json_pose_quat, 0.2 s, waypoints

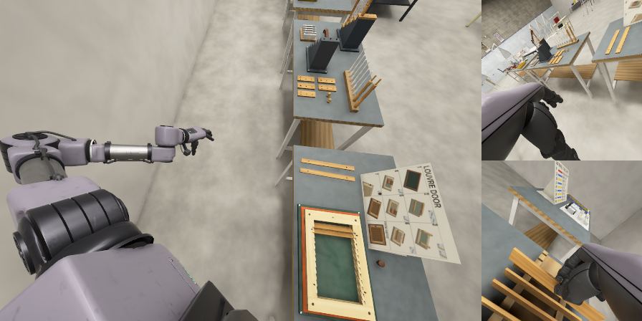R 5 -666 91, 1 0 -100, -82 -57 -1, 0, tips 15 40 124, 21 55 125, 5 54 125, -12 41 57, -27 39 53. L 361 438 260, 0 0 -100, -100 0 0, 96, tips 15 12 123, 26 -105 124, 5 -106 125, -16 -106 122, -40 -102 103. Base. Camera 204 40 954, 30 27 -92, 67 -74 0
{"right": {"position": [0.005, -0.666, 0.091], "rotation": [0.005, -0.887, 0.462, -0.004], "gripper": 0.000, "thumb": [0.015, 0.040, 0.124], "index": [0.021, 0.055, 0.125], "middle": [0.005, 0.054, 0.125], "ring": [-0.012, 0.041, 0.057], "little": [-0.027, 0.039, 0.053]}, "left": {"position": [0.361, 0.438, 0.260], "rotation": [0.000, 0.707, -0.707, 0.000], "gripper": 0.096, "thumb": [0.015, 0.012, 0.123], "index": [0.026, -0.105, 0.124], "middle": [0.005, -0.106, 0.125], "ring": [-0.016, -0.106, 0.122], "little": [-0.040, -0.102, 0.103]}, "base": [0.000, 0.000, 0.000]}

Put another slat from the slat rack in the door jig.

{"right": {"position": [0.050, -0.638, 0.092], "rotation": [0.045, -0.886, 0.461, -0.020], "thumb": [0.019, 0.068, 0.110], "index": [0.020, 0.039, 0.118], "middle": [0.005, 0.040, 0.117], "ring": [-0.011, 0.041, 0.057], "little": [-0.027, 0.039, 0.052]}, "left": {"position": [0.361, 0.437, 0.260]}}
